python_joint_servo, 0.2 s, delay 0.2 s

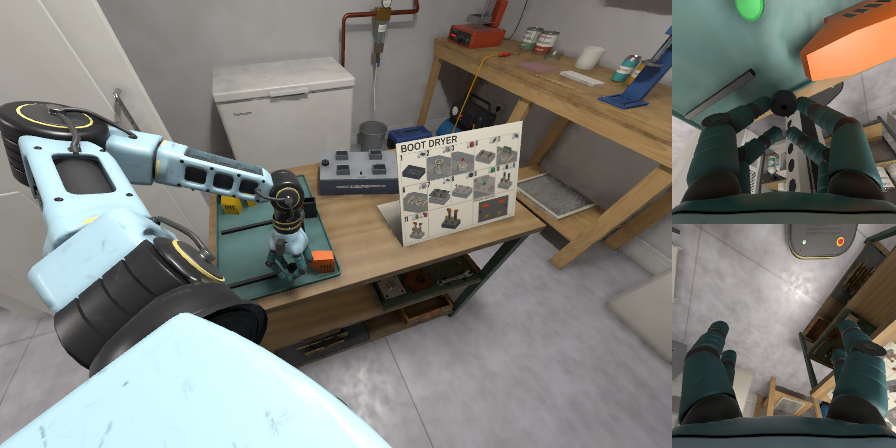R joints -11 132 25 119 -49 79 129, 382 -260 314, 0 0 -100, 0 100 0, 112, tips 19 -66 131, 19 66 131, -19 66 131, -19 -66 131. L joints 15 101 -42 129 -84 70 -32, 269 349 75, -22 -12 -97, 47 -88 0, 23, tips 19 19 131, 19 -20 131, -19 -9 128, -19 10 128. Torso joints 704. Base. Head 42 48. Camera 111 54 602, 49 45 -74, 67 -74 0
right.servo_j([-0.188, 2.295, 0.443, 2.082, -0.860, 1.377, 2.248])
right.gripper.move(0.112)
right.move_thumb(0.019, -0.066, 0.131)
right.move_index(0.019, 0.066, 0.131)
right.move_middle(-0.019, 0.066, 0.131)
right.move_ring(-0.019, -0.066, 0.131)
left.servo_j([0.263, 1.769, -0.728, 2.254, -1.472, 1.218, -0.563])
left.gripper.move(0.023)
left.move_thumb(0.019, 0.019, 0.131)
left.move_index(0.019, -0.020, 0.131)
left.move_middle(-0.019, -0.009, 0.128)
left.move_ring(-0.019, 0.010, 0.128)
torso.move(0.704)
base.move(0.000, 0.000, 0.000)
head.move(0.734, 0.839)

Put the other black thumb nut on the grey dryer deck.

left.servo_j([0.296, 1.822, -0.712, 2.281, -1.405, 1.237, -0.576])
left.gripper.move(0.008)
left.move_thumb(0.019, 0.013, 0.129)
left.move_index(0.019, -0.009, 0.128)
left.move_middle(-0.019, -0.009, 0.127)
left.move_ring(-0.019, 0.010, 0.127)
